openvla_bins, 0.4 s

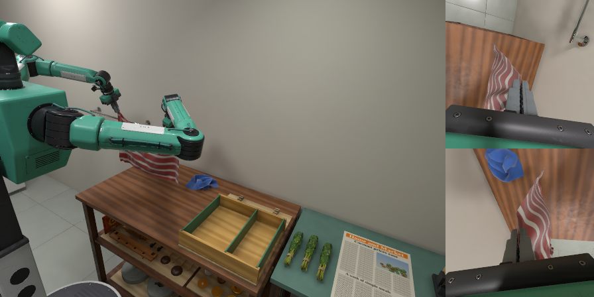R -259 -87 1372, -9 63 77, -56 61 -56, 2. L -637 -230 1547, 11 73 67, 45 -64 62, 2. Base. Camera 912, 5 -91 -41

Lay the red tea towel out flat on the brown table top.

131 123 125 117 127 111 10 129 144 138 127 134 131 12 128 128 128
